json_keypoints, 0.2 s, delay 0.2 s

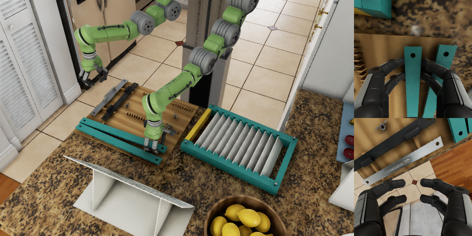R 489 -348 114, 0 0 -100, 90 -43 0, 27, tips 18 -21 130, 18 22 131, -18 22 131, -18 -21 131. L 642 66 31, 0 0 -100, 100 4 0, 31, tips 18 23 147, 18 -24 147, -18 -24 147, -18 24 147. Base. Camera 1348 476 1053, -63 -28 -72, -44 90 3
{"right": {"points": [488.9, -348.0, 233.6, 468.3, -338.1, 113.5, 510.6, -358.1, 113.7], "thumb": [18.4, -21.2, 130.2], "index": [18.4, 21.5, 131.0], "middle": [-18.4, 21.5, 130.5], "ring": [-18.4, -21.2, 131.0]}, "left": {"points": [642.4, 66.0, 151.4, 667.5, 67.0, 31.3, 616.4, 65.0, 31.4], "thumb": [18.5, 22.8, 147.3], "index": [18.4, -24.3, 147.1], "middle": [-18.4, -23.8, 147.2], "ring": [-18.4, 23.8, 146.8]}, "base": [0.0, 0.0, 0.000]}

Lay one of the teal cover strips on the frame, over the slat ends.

{"right": {"points": [488.9, -348.0, 233.6, 468.3, -338.2, 113.5, 510.4, -358.2, 113.7], "thumb": [18.4, -20.9, 130.4], "index": [18.4, 21.3, 130.9], "middle": [-18.4, 21.3, 130.4], "ring": [-18.4, -21.5, 131.1]}, "left": {"points": [641.7, 65.8, 153.1, 657.7, 66.4, 33.0, 624.8, 65.2, 33.2], "thumb": [18.5, -0.3, 137.2], "index": [18.4, 8.2, 131.9], "middle": [-18.4, 8.2, 132.0], "ring": [-18.4, -7.5, 132.7]}, "base": [-0.1, 0.0, 0.000]}
